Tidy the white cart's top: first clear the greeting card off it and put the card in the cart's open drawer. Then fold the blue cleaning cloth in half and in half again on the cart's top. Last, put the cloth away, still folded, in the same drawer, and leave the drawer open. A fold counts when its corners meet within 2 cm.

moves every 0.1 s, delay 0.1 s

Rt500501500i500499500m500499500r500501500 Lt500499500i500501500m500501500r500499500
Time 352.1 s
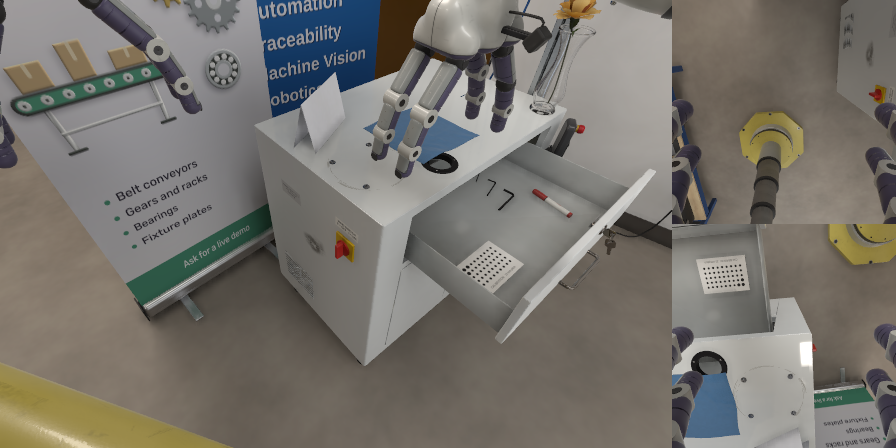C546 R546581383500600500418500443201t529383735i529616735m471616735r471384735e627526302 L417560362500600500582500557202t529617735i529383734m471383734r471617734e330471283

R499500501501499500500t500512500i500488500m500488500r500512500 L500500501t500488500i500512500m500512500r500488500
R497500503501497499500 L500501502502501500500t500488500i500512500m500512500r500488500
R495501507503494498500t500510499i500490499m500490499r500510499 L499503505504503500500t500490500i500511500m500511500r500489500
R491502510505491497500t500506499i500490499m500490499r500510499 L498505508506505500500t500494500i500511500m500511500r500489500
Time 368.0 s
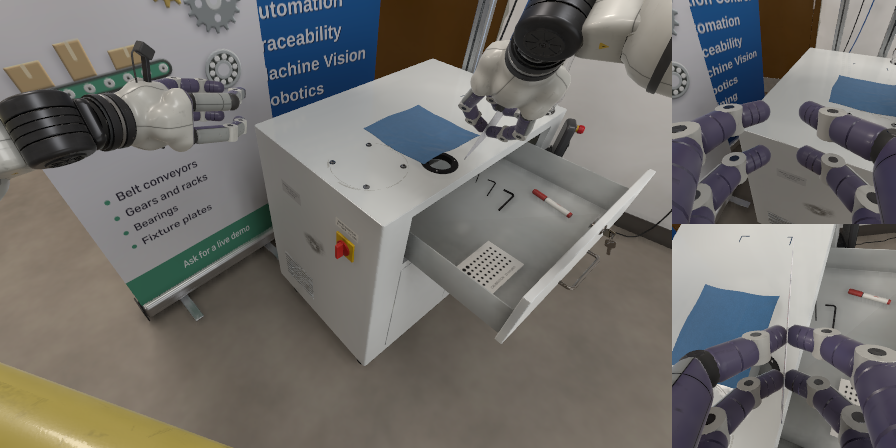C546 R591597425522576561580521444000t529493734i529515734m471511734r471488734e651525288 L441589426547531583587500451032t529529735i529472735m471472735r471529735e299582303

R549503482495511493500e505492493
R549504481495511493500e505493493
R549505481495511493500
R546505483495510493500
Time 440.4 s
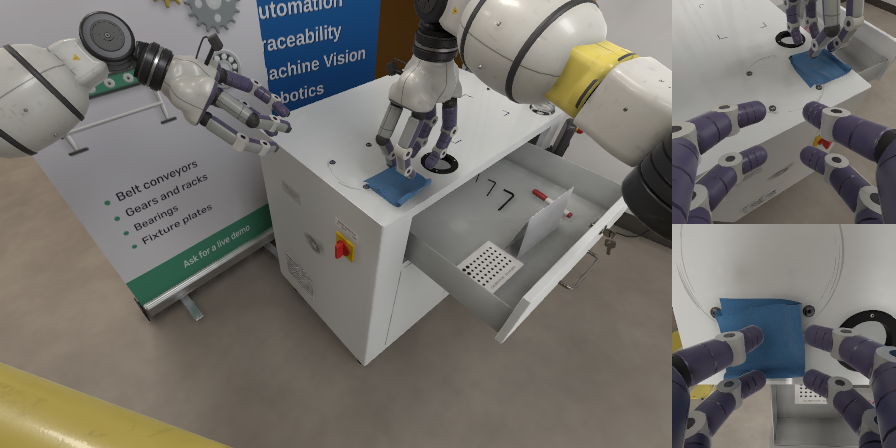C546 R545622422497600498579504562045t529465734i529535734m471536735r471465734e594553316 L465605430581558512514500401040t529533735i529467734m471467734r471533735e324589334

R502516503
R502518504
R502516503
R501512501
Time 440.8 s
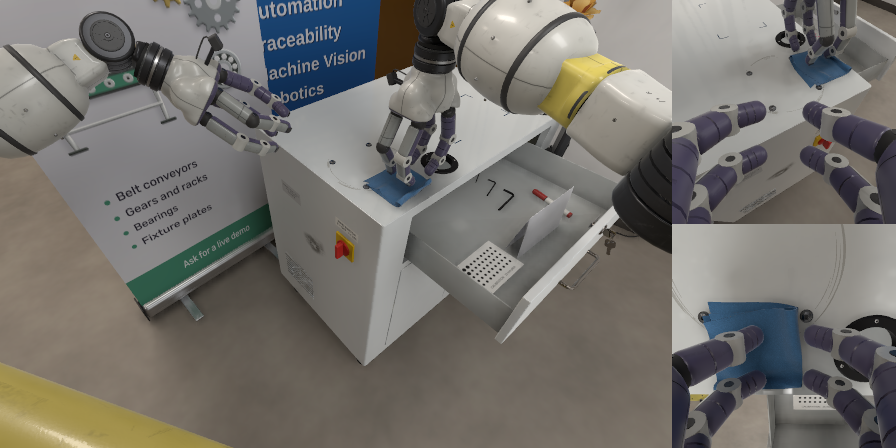C546 R546629423497600498579504562045t529465734i529535734m471536735r471465734e593556316 L465605430581558512514500401040t529533735i529467734m471467734r471533735e324589333

R500508500
R500504500
R500502501
hold
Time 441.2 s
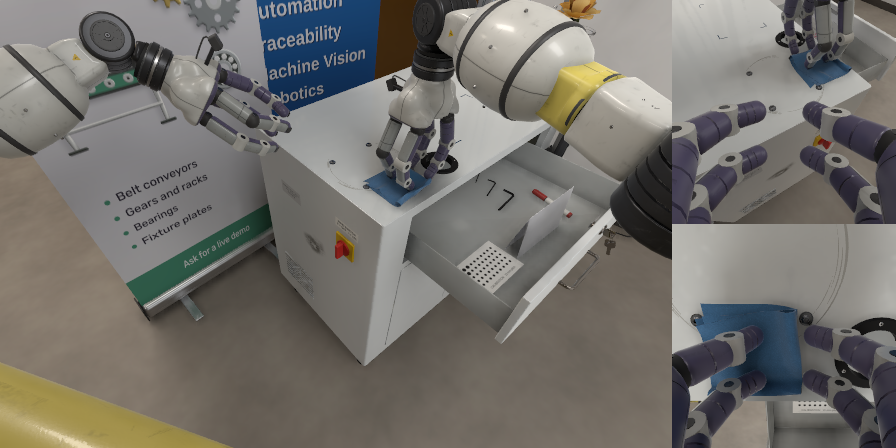C546 R546632423497600498579504562044t529465734i529535734m471535734r471465734e593558316 L465605430581558512514500401040t529533735i529467734m471467734r471533735e324589334

hold
R498501499t500504500i500496500m500496500r500504500
R496501497
R496501496t500504500i500496500m500496500r500504500
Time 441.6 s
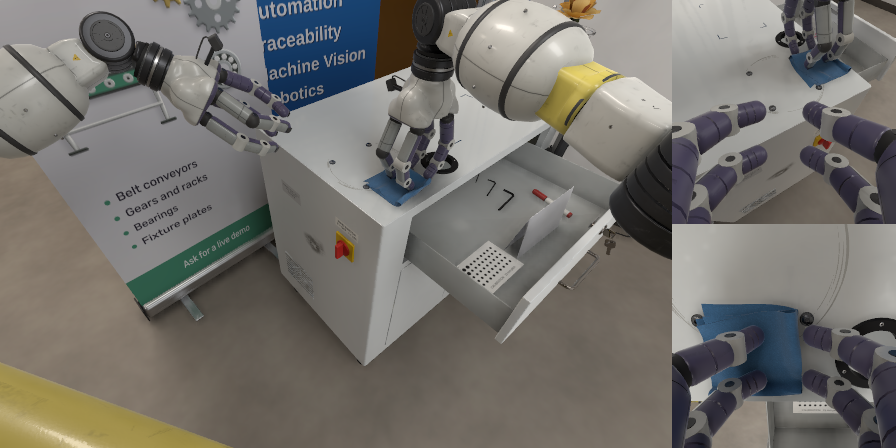C546 R546632423497600498579504562040t529467734i529534734m471533734r471467734e593558316 L465605430581558512514500401040t529533735i529467734m471467734r471533735e324589334

R496501497t500504500i500496500m500496500r500504500
R496501498t500504500i500496500m500496500
R496501497t500504501i500496501m500496501r500503501
R497501497t500504501i500496501m500496501r500503501
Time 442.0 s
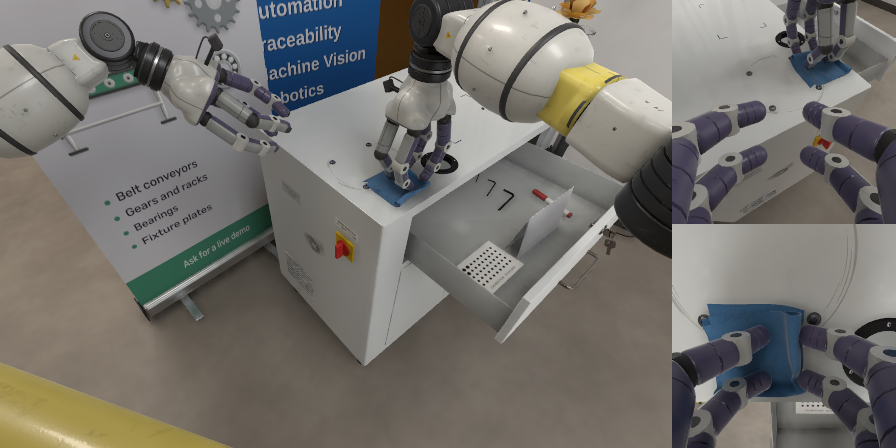C546 R544632422497600498579503562030t529473734i529529734m471529734r471472734e594558316 L465605430581558512514500401040t529533735i529467734m471467734r471533735e324589334

R497501497t500504500i500495500m500495500r500503501
R497501498t500505500i500494500m500494500r500504501
R497501498t500505500i500494499m500494499r500504500
R497501498t500504500i500494500m500494500r500505500
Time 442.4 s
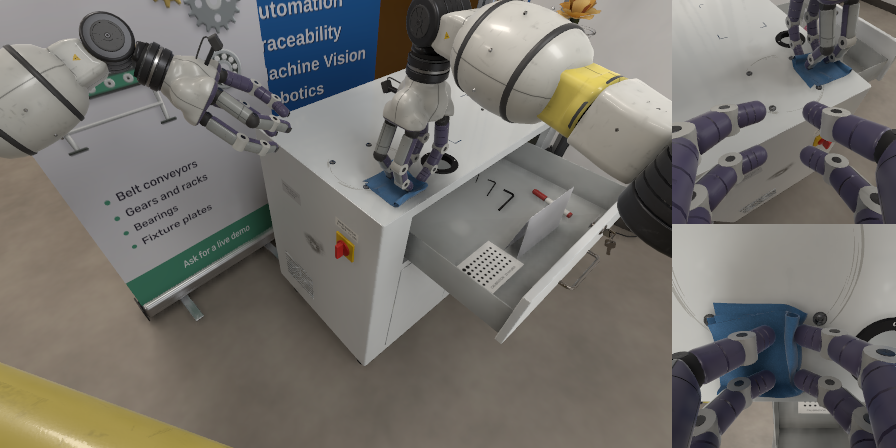C546 R543632421497600498579503562018t529479734i529523735m471523735r471477735e595559316 L465605430581558512514500401040t529533735i529467734m471467734r471533735e324589334

R497501498t500505500i500495500m500495500r500505500
Rt500505500i500495500m500495500r500504500
Rt500504500i500494500m500494500r500504500
Rt500505500i500494500m500494500r500505500
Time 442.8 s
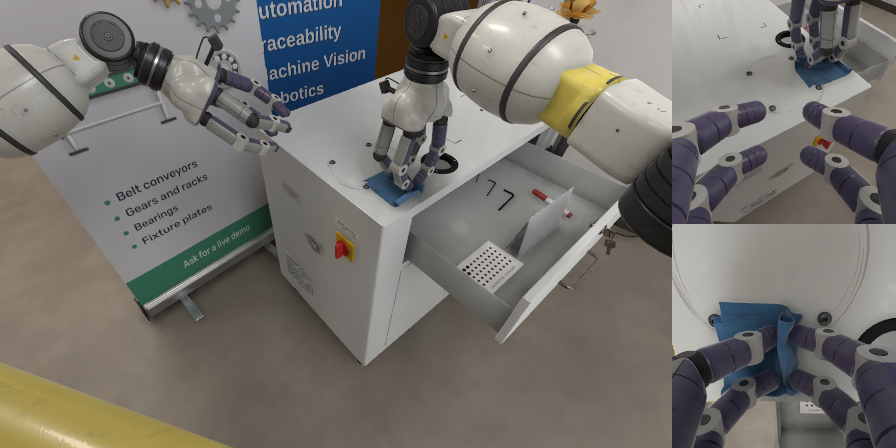C546 R542631420497600498579504562006t529485735i529517735m471518735r471482734e596559316 L465605430581558512514500401040t529533735i529467734m471467734r471533735e324589334

Rt500505500i500494500m500494500
Rt500505500i500493499m500493499r500505500
R500502500t500500499i500496498m500493499r500505500
Rt500500499m500493499r500506500
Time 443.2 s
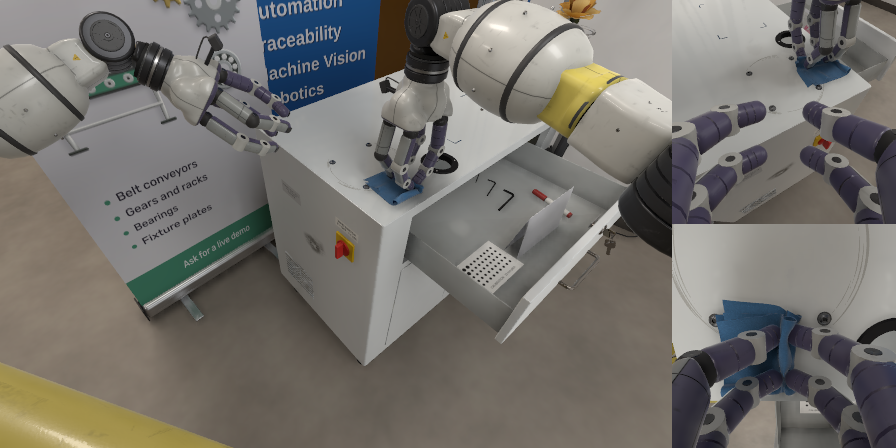C546 R542631420497600498579504562002t529487736i529515736m471513736r471486735e596559316 L465605430581558512514500401040t529533735i529467734m471467734r471533735e324589334

Rt500503499i500495498m500497499r500502499
Rt500511496i500485494m500487493r500512494
Rt500517493i500475489m500477488r500522489
R499500500t500521490i500469485m500471485r500528486
R499496500
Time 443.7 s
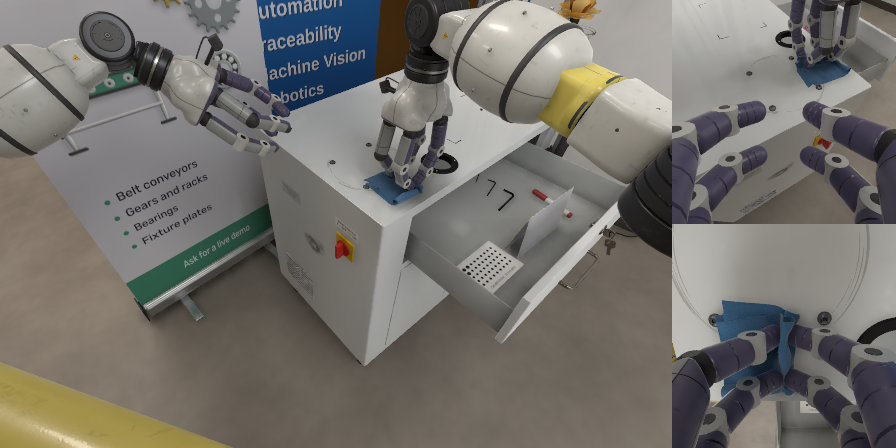C546 R542631420497600498579504562001t529488735i529514736m471512735r471487735e595559316 L465605430581558512514500401040t529533735i529467734m471467734r471533735e324589334

R498490499
R497485498
R497483497
R498484498
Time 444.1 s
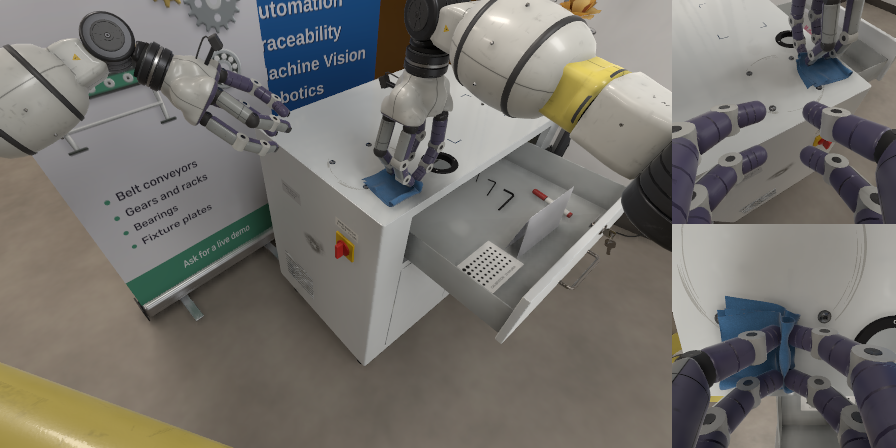C546 R541627420497600498579504562000t529488735i529514735m471512735r471487734e596557316 L465605430581558511514500401040t529533735i529467734m471467734r471533735e324589334

R499488499
R499492499
R499497499
R499499500
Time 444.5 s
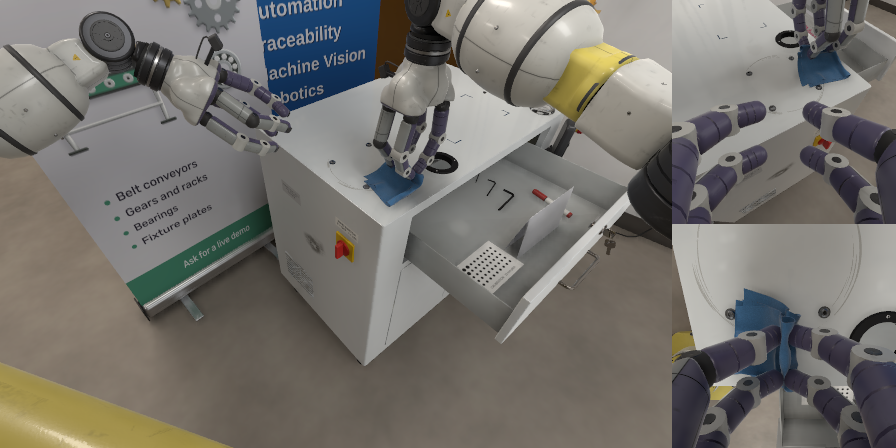C546 R541622419497600498579504562000t529488735i529514735m471512735r471487734e595554316 L465605430581558511514500401040t529533735i529467734m471467734r471533735e324589334

hold
hold
hold
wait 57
R499497499
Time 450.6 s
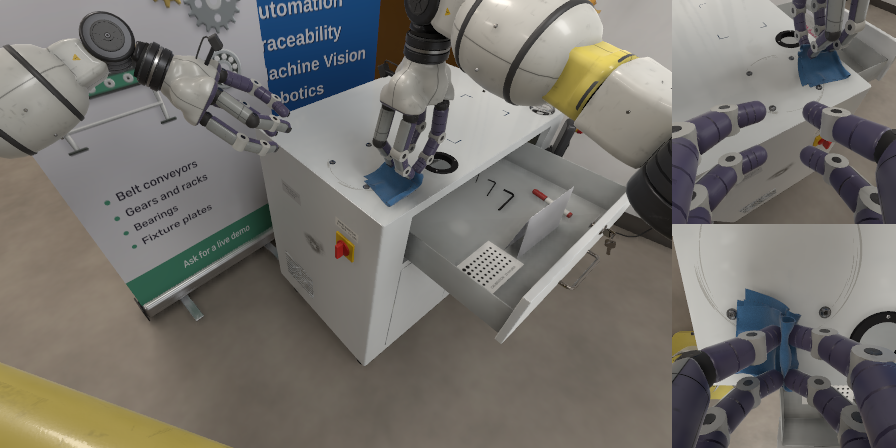C546 R540622419497600498579504562000t529488735i529514735m471512735r471487734e595554316 L465605430581558512514500401040t529533735i529467734m471467734r471533735e324589334

R498493498501500501500
R496486497503500502500e513500499
R494481497504500503500
R492477496504500504500
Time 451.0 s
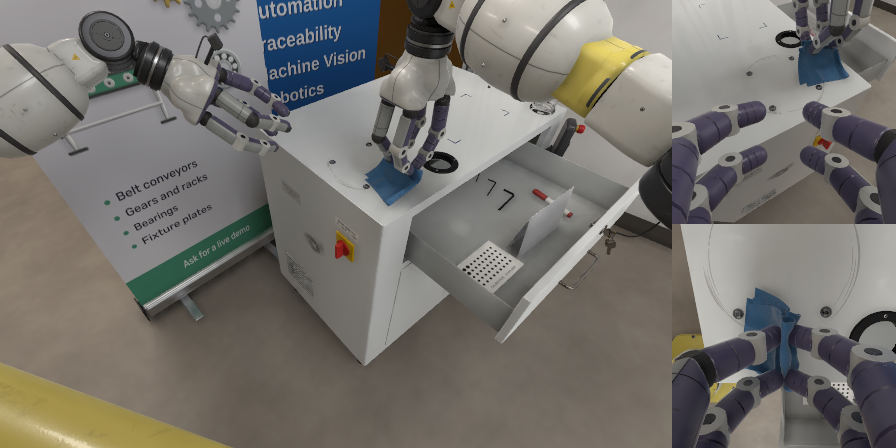C546 R539617418495600501579503562000t529488735i529514735m471512735r471487734e598553316 L465605430581558512514500401040t529533735i529467734m471467734r471533735e324589334

R491474497504501505500
R491478499504504506500
R491483503503508507500
R492491507501512507500
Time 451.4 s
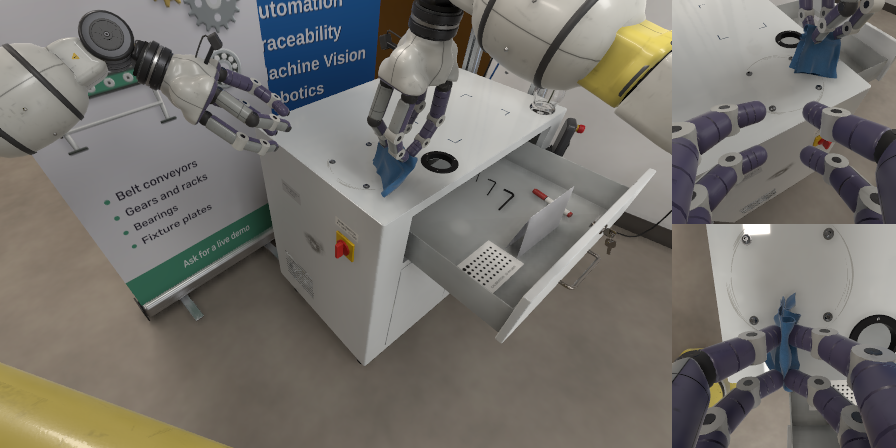C546 R535608418489599509581504558000t529488735i529514735m471512735r471487734e605550314 L465605430581558512514500401040t529533735i529467734m471467734r471533735e324589334

R493495509499514508500
R492498511499516508500
R492500512499517508500
R492500512499517507500
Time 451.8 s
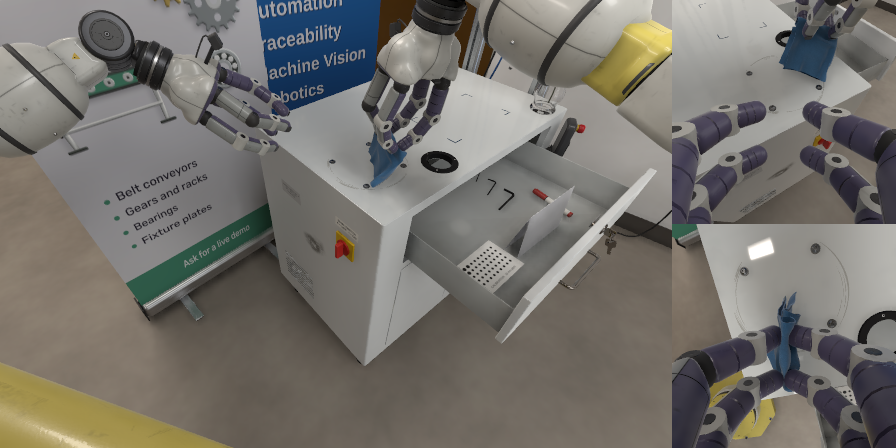C546 R531605422481598511591514539000t529488735i529514735m471512735r471487734e605551314 L465605430581558512514500401040t529533735i529467734m471467734r471533735e324589334

R493500512500517507500
R492499512500517507500
R492499512500516507500
R492499512500516507500
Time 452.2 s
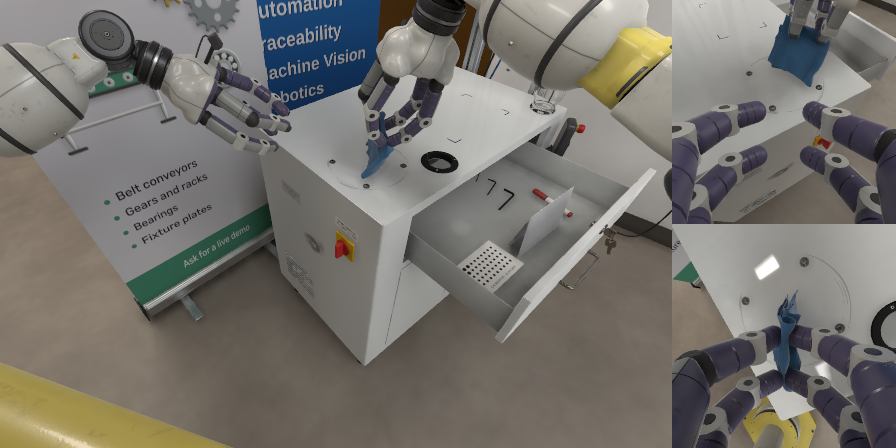C546 R527605428474595515596524514000t529488735i529514735m471512735r471487734e604553314 L465605430581558512514500401040t529533735i529467734m471467734r471533735e324589334

R492500512501517507500
R492499512501517507500
R492499511500517507500
R492499511500517508500
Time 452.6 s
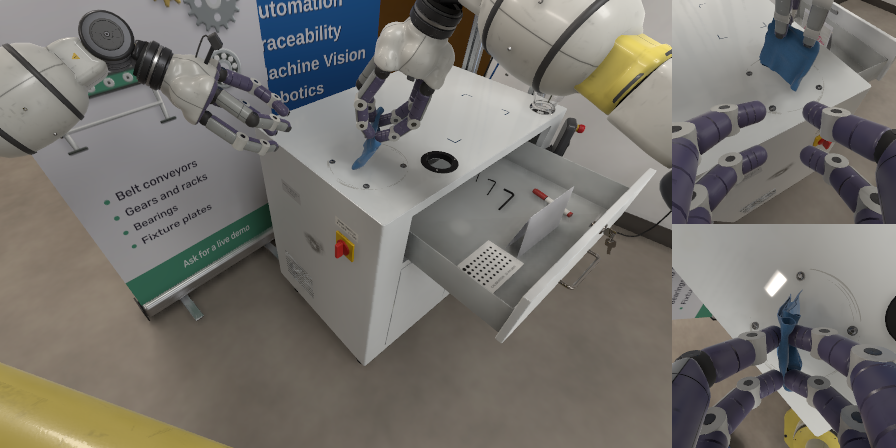C546 R524604433469593522594533489000t529488735i529514735m471512735r471487734e604554315 L465605430581558512514500401040t529533735i529467734m471467734r471533735e324589334

R492500511500517508500
R493500512500517507500
R492500512500517507500
R491500511500517507500
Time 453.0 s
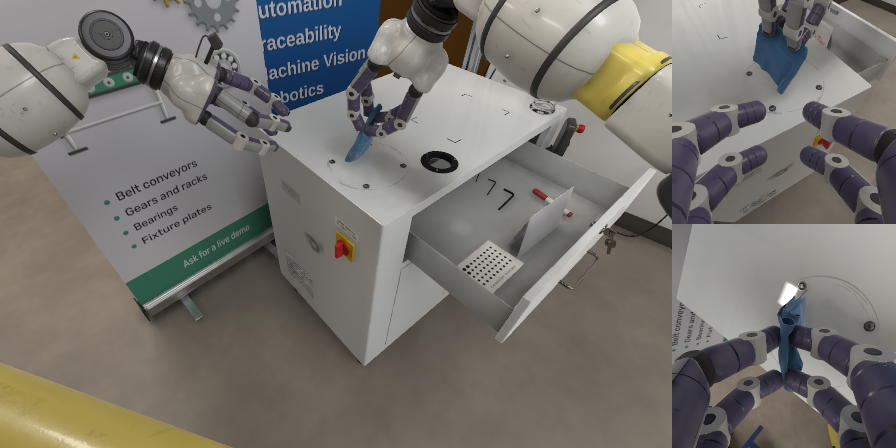C546 R520604439466590529583542465000t529488735i529514735m471511735r471487734e605556315 L465605430581558512514500401040t529533735i529467734m471467734r471533735e324589334

R491499511500516507500
R491498511501516507500
R492499511501516507500
R493500510500515506500
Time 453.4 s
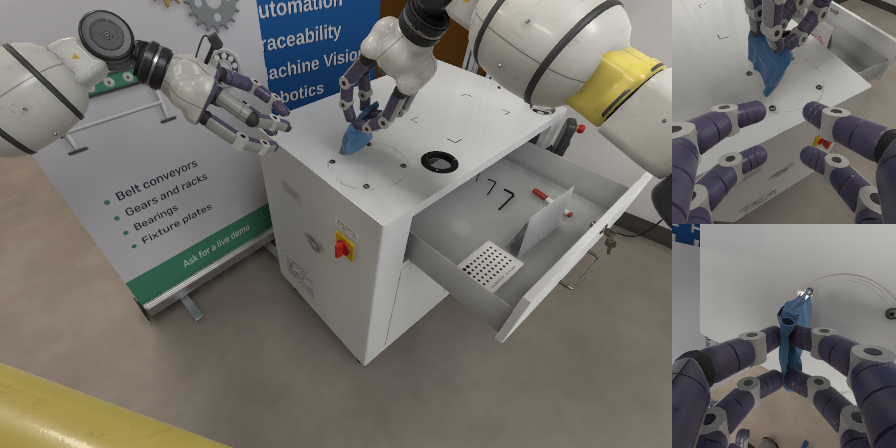C546 R516604444466586537567550445000t529488735i529514735m471511735r471487734e604558315 L465605430581558511514500401040t529533735i529467734m471467734r471533735e324589334

R494500509500513506500
R494500506500509504500
R498500503501506502500
R499499501
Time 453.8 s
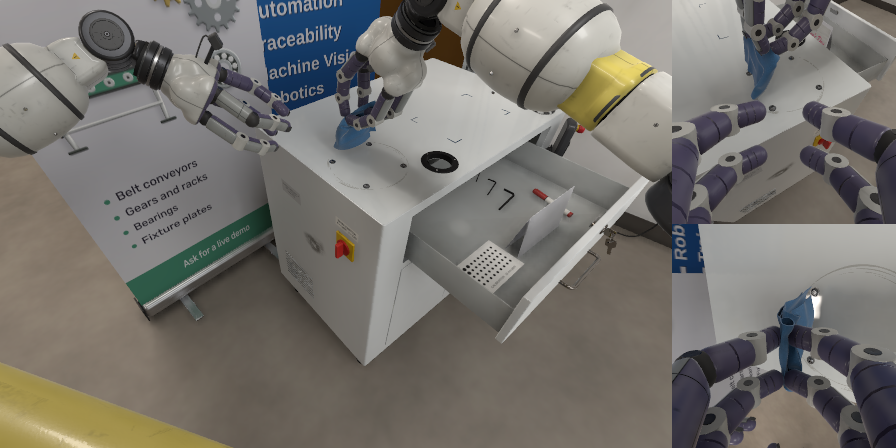C546 R514603448467584542553553434000t529488735i529514735m471511735r471487734e603559315 L465605430581558511514500401040t529533735i529467734m471467734r471533735e324589334

hold
R500500501500500501500
hold
hold
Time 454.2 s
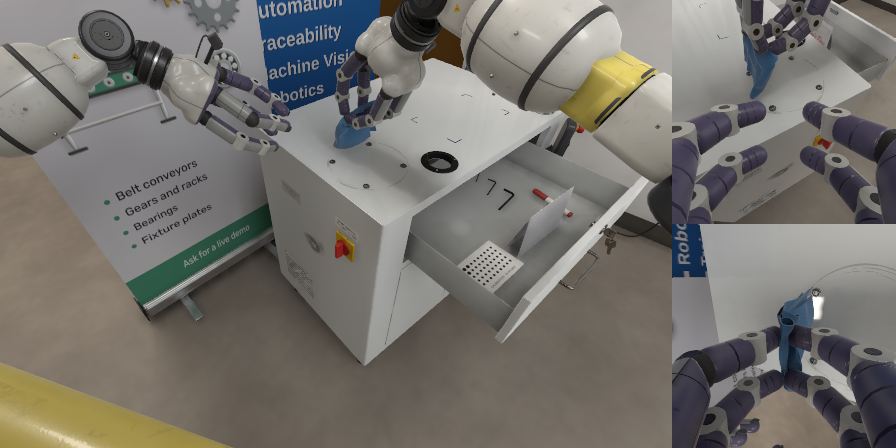C546 R514603448467584543552554434000t529488735i529514735m471511735r471487734e604559315 L465605430581558512514500401040t529533735i529467734m471467734r471533735e324589334

hold
hold
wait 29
R501504498
R503508496499500499500
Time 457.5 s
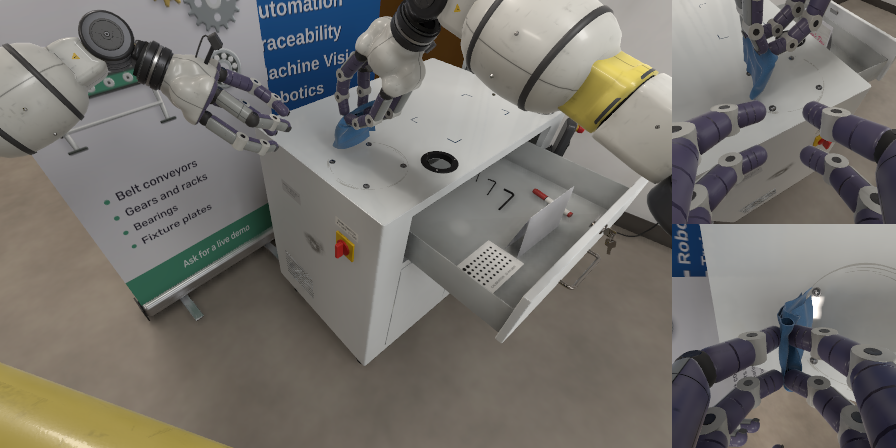C546 R514603448466584543552555434000t528488735i529514735m471511735r471487734e604559315 L465605430581558512514500401040t529533735i529467734m471467734r471533735e324589334

R506515493497500498500
R508518490495500496500
R512520485493500495500
R515519481492500494500
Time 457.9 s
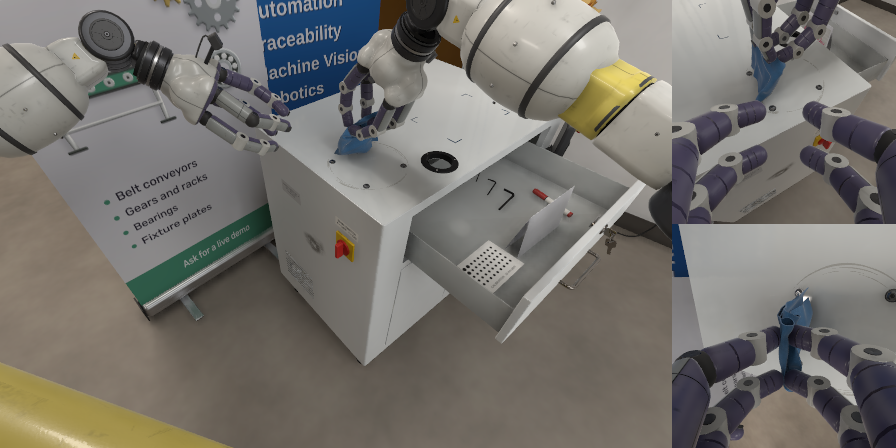C546 R517610444470587539554549432000t528488735i529514735m471511735r471487734e605561315 L465605430581558512514500401040t529533735i529467734m471467734r471533735e324589334

R518517479491500493500
R519516477490500492500
R519515477489500492500
R519516477488500491500
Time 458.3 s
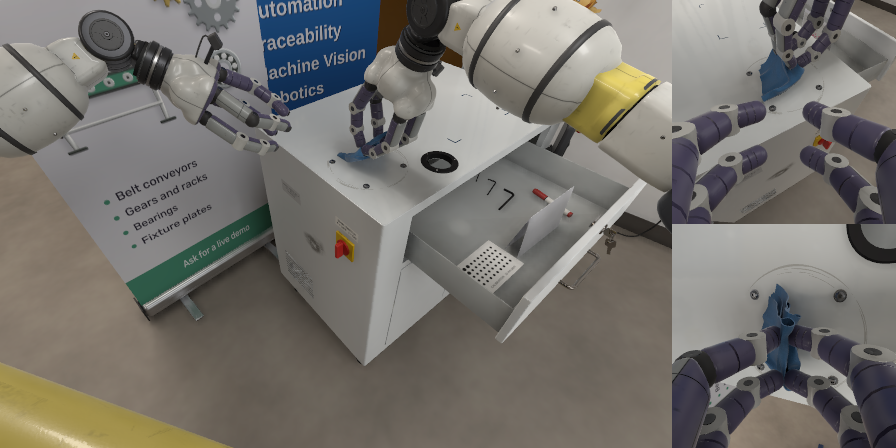C546 R525618434479594528558535426000t528489735i529514735m471512735r471487734e607561314 L465605430581557512514500401040t529533735i529467734m471467734r471533735e324589334

R518516479488499491500
R516516479488499491500
R516514480489500492500
R515512481490501492500
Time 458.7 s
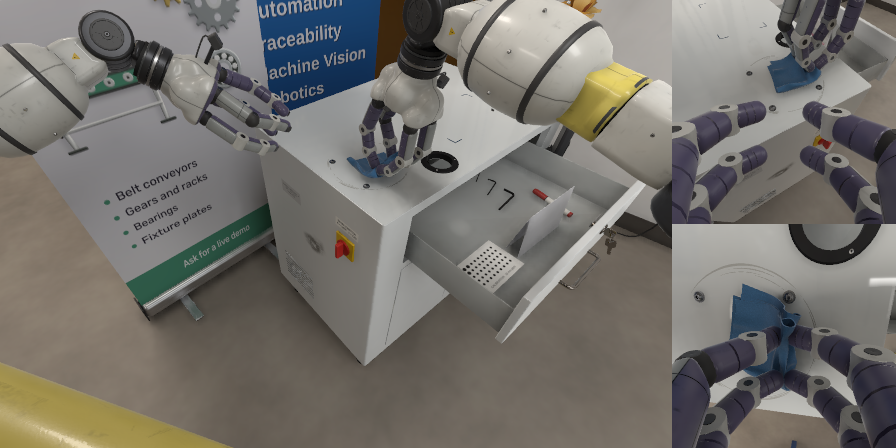C546 R532625424489599513561517423000t529489735i529514735m471512735r471487734e605559315 L465605430581558512514500401040t529533735i529467734m471467734r471533735e324589334

R514510483491500493500
R511508485493500494500
R509505489495500495500
R506503493496500496500
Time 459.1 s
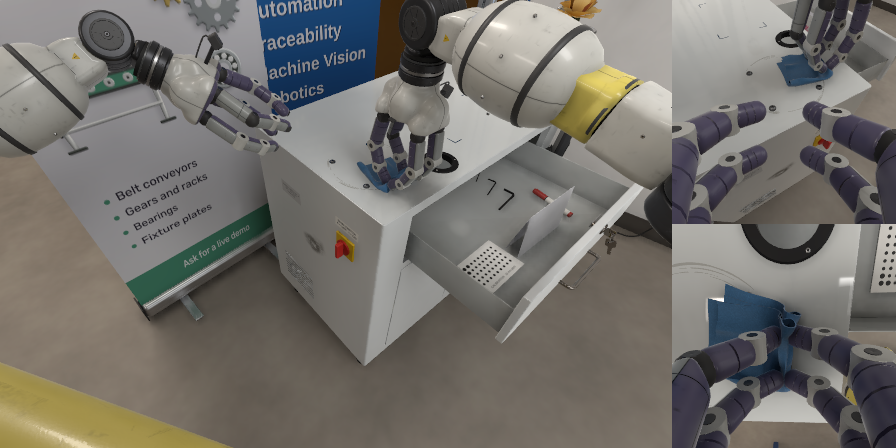C546 R538630417497600503562504421000t529489735i529514735m471512735r471487734e603559315 L465605430581558511514500401040t529533735i529467734m471467734r471533735e324589334

R503501496
hold
hold
hold
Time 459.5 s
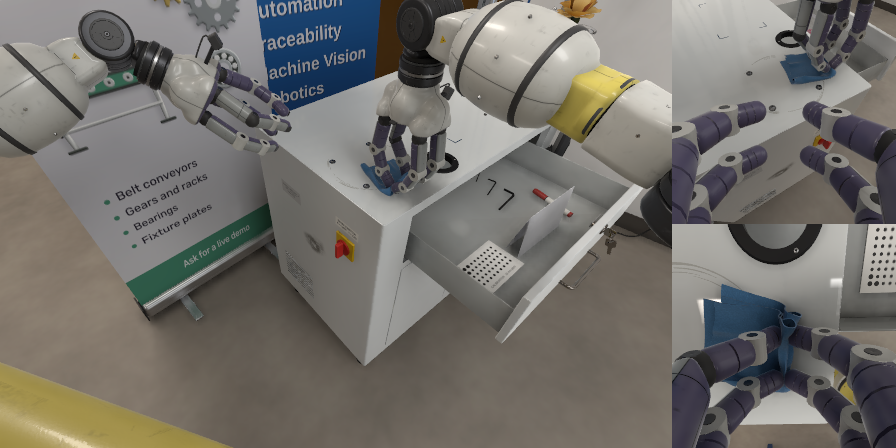C546 R540630415500600500562500421000t529489735i529514735m471512735r471487734e602559315 L465605430581558511514500401040t529533735i529467734m471467734r471533735e324589334

hold
hold
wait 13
R500499500t501516492i500473487m500476488r500523489
Rt501503496i500489493m500492494r500508495
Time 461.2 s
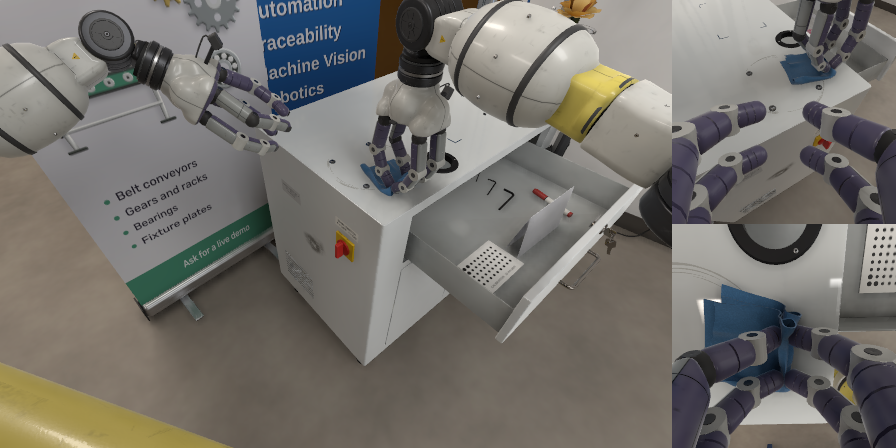C546 R540630415500600500562500421000t529489735i529514735m471512735r471487734e601559315 L465605430581558512514500401040t529533735i529467734m471467734r471533735e324589334

R500499500t501488499i500508498m500510498r500490499
R500499500t501484501i500515500m500517500r500484501
R500496500t500483502i500518502m500519502r500481503
R500492500t500493501i500510501m500510502r500490502
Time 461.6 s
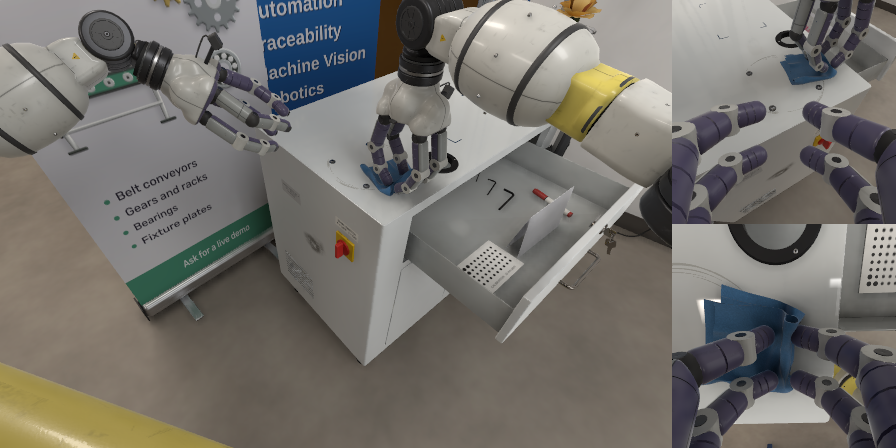C546 R540629415500600500562500421023t529475734i529523734m471523734r471477734e601559315 L465605430581558512514500401040t529533735i529467734m471467734r471533735e324589334

R500485500i500503500r500497500e498496500
R499481500500499500500i500499500m500499500r500501500
R499482502502496499500
R498485503505493499500
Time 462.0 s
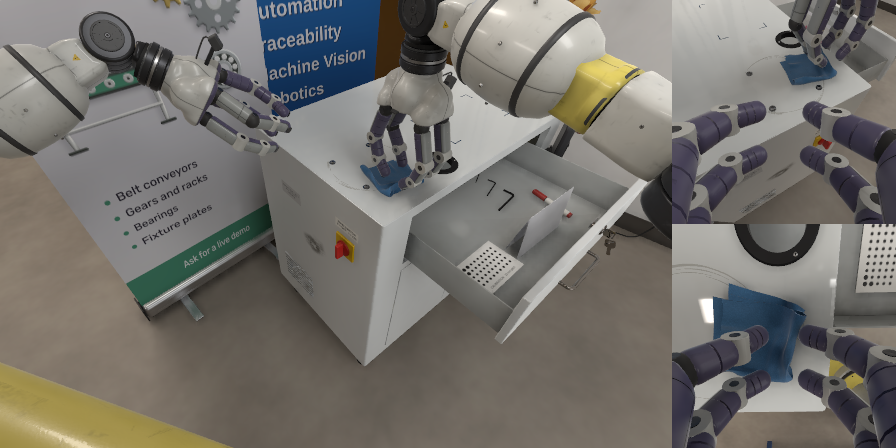C546 R539623415500600501563501422033t529471735i529529735m471529735r471471735e601557315 L465605430581558512514500401040t529533735i529467734m471467734r471533735e324589334

R497490504507490498500
R497494506509487498500
R496495507510486498500
R497495507511485499500
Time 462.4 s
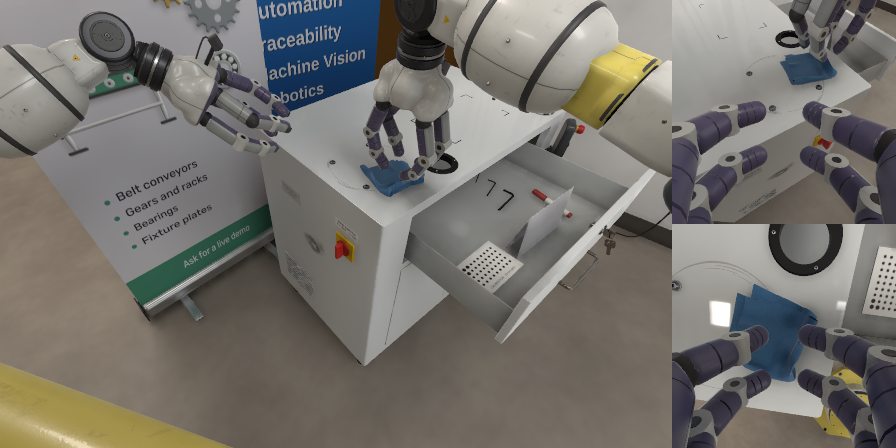C546 R538619418502599513575507434032t529471735i529529735m471529735r471471735e605554314 L465605430581558512514500401040t529533735i529467734m471467734r471533735e324589333

R498495507511485499500
R497496506510486499500
R496497507510486499500
R497497507510486499500
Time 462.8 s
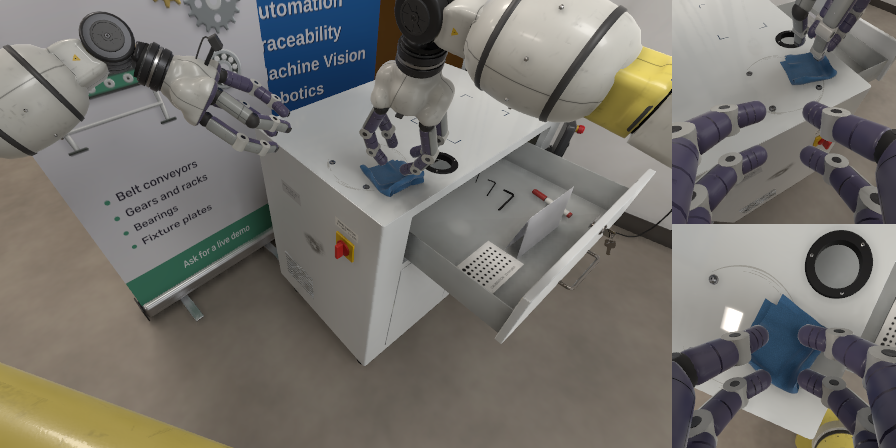C546 R537617422501596529588513454032t529471735i529529735m471529735r471471735e614554312 L465605430581557512514500401040t529533735i529467734m471467734r471533735e324589333

R498496507510485499500
R498496507510485499500
R498496507510485499500
R498497507510486499500
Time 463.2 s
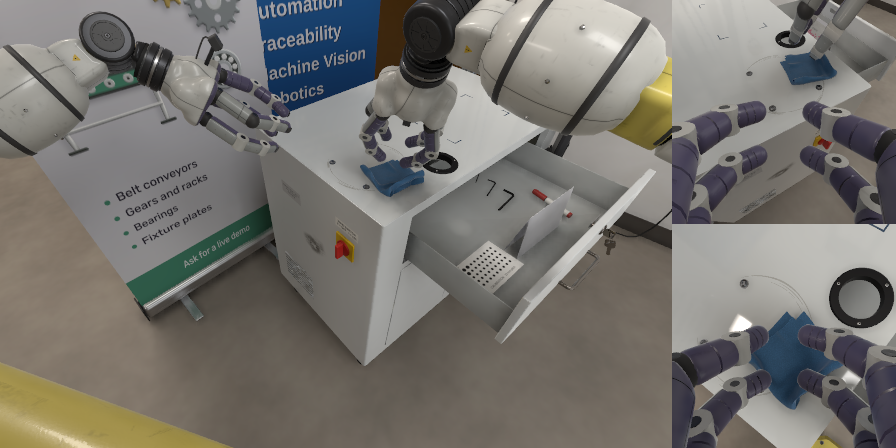C546 R535615425496590543596515477032t529471735i529529735m471529735r471471735e622555310 L465605430581557512514500401040t529533735i529467734m471467734r471533735e324589333

R498498507510486500500
R498501507510486500500
R498503507511485499500
R498505507511485499500
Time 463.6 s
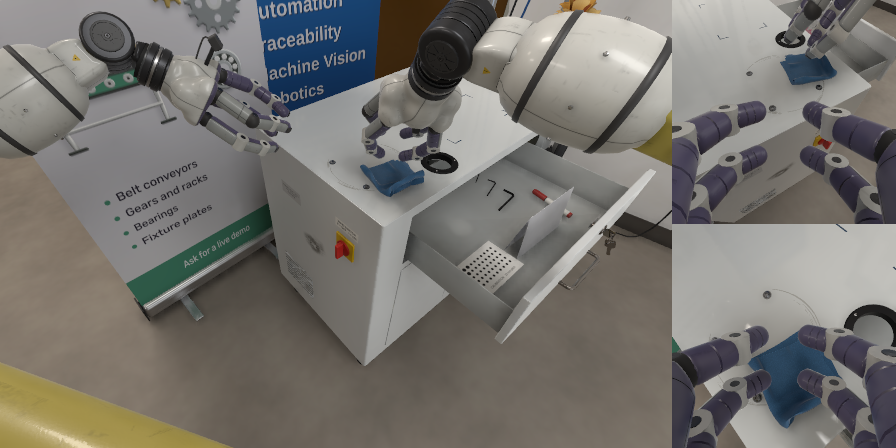C546 R534614429488583554599514500032t529471735i529529735m471529735r471471735e630558306 L465605430581557512514500401040t529533735i529467734m471467734r471533735e324589333

R499505507510485499500
R499505508510485499500
R499505508511486499500
R498505508511486500500
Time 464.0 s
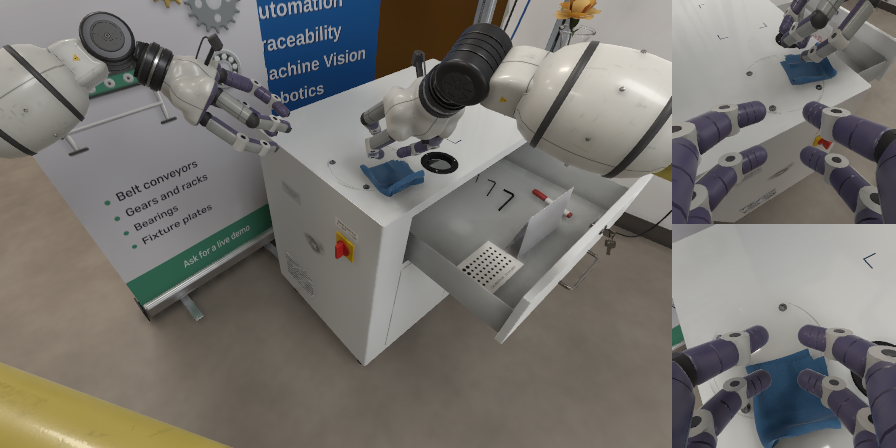C546 R533616433478575562597508524032t529471735i529529735m471529735r471471735e638563303 L465605430581558512514500401040t529533735i529467734m471467734r471533735e324589333

R499505508510486500500
R499506507509487499500
R500504505507490500500
R500502503505494500500
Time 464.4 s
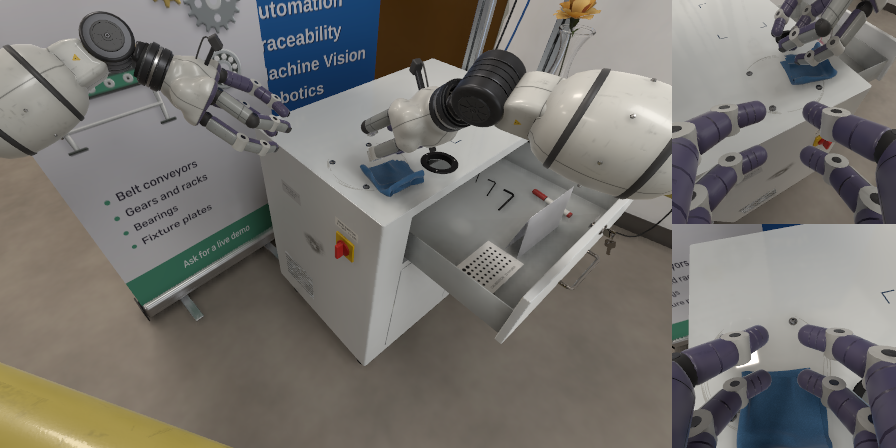C546 R531617436467567567590501544032t529471735i529529735m471529735r471471735e644569299 L465605430581558512514500401040t529533735i529467734m471467734r471533735e324589333

R500501502503497501500
hold
hold
hold
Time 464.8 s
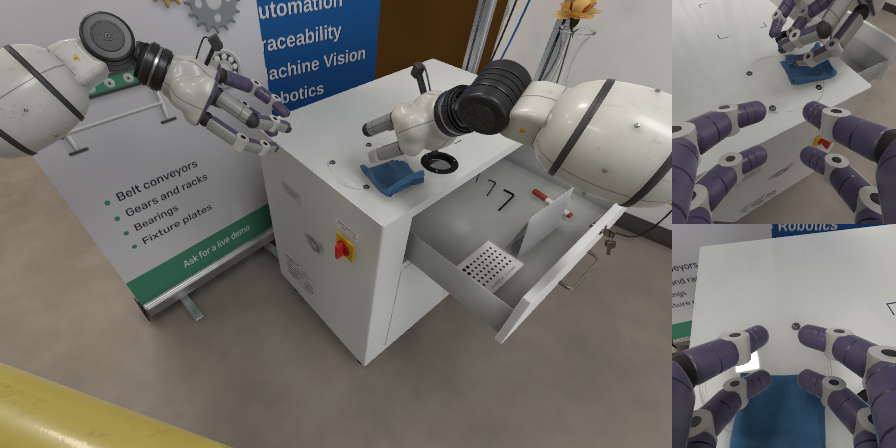C546 R531618437464564568588500547032t529471735i529529735m471529735r471471735e646571298 L465605430581558512514500401040t529533735i529467734m471467734r471533735e324589333

R498507504
R496515509
R495523510
R496523508500500500500
R498517504
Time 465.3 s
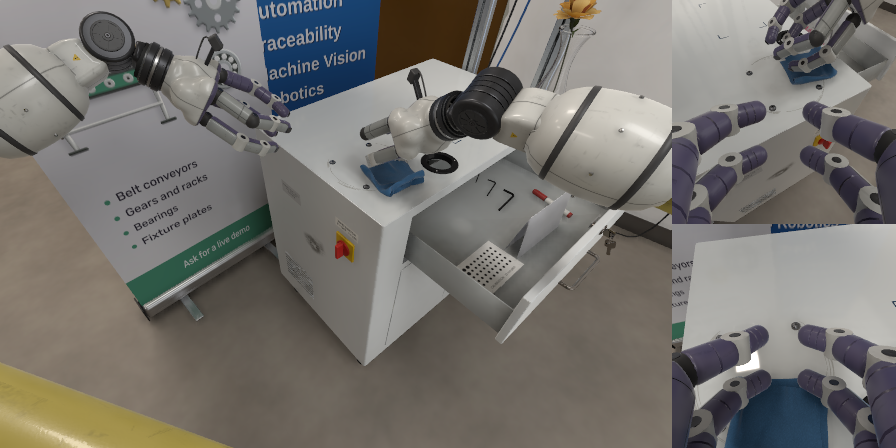C546 R530623440464564567588500547032t529471735i529529735m471529735r471471735e643574299 L465605430581558511514500401040t529533735i529467734m471467734r471533735e324589333

R500508502
R500503500
hold
hold
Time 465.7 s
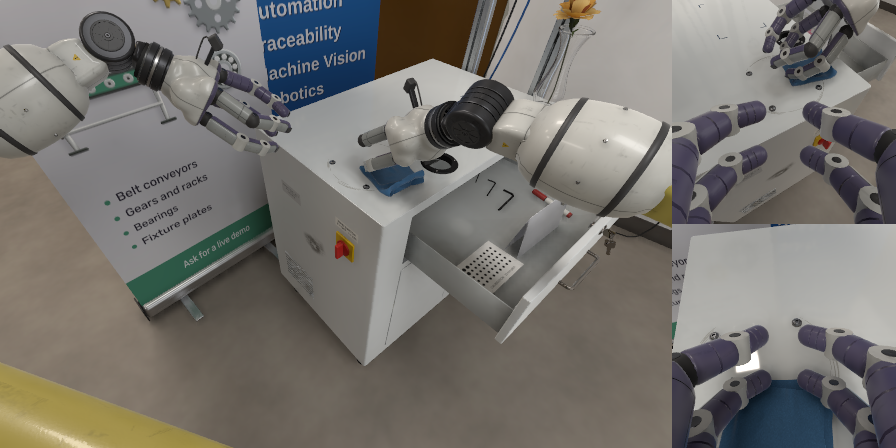C546 R529627441463564568588500547032t529471735i529529735m471529734r471471735e642576300 L465605430581558512514500401040t529533735i529467734m471467734r471533735e324589334

R500502500t500505500i500495500m500495500r500505500
R500501500
Rt500505500i500494500m500495500r500506500
Rt500505500i500494500m500495500r500506500
Rt500505500i500494500m500495500r500506500
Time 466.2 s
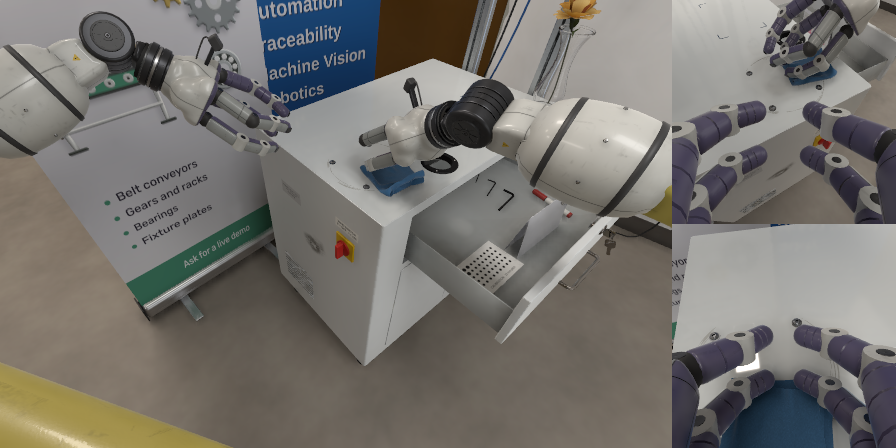C546 R529627441464564568588500547021t529477735i529523735m471524735r471476735e642576300 L465605430581558512514500401040t529533735i529467734m471467734r471533735e324589334

Rt500505500i500494500m500495500r500506500
Rt500505500i500494500m500495500r500506500
Rt500505500i500494500m500495500r500506500
Rt500505500i500494500m500495500r500506500
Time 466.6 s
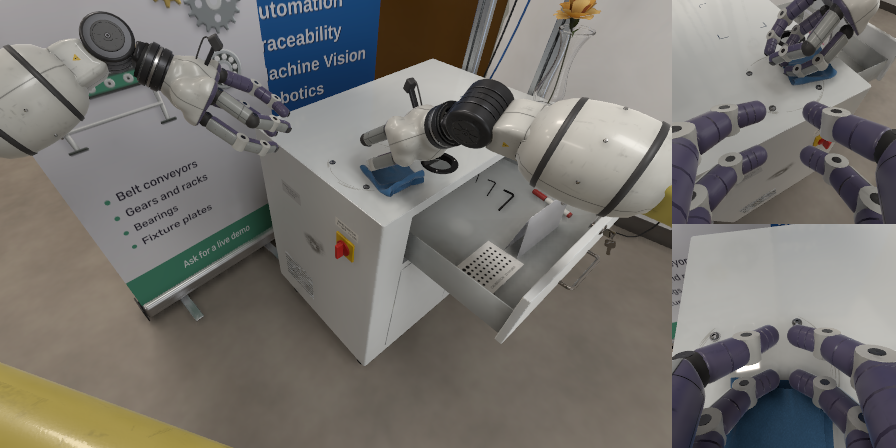C546 R529627441463564568588500547006t529483735i529516735m471518735r471483735e642576300 L465605430581558512514500401040t529533735i529467734m471467734r471533735e324589334

Rt500505500i500494500m500495500r500506500
R500498500t500505500i500494500m500495500r500507500
R500494501t500506500i500494499m500495500r500507499
R499487502t500506499i500494499m500494500r500507499
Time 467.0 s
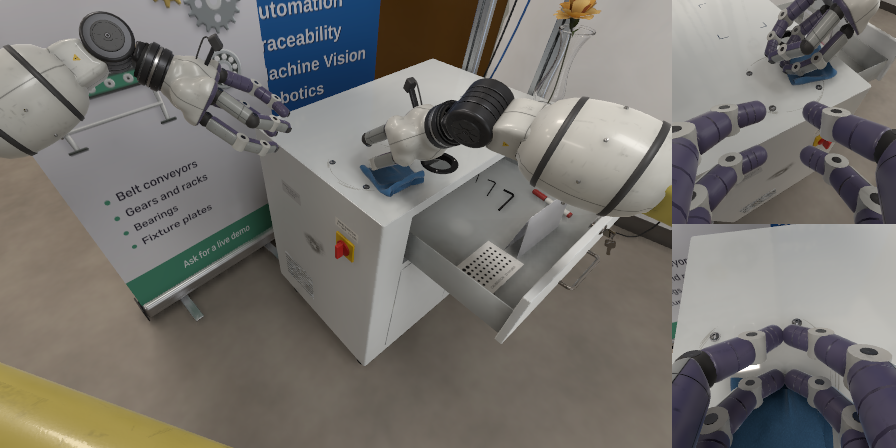C546 R529626441464564568588500547000t529488735i529511736m471512735r471489736e642576300 L465605430581558512514500401040t529533735i529467734m471467734r471533735e324589333

R498483502t500507499m500493500
R499485501t500505498i500494497m500496498r500505498
R499491501t500510496i500486494m500489494r500513494
R499496501t500501498i500497498m500498498r500502498
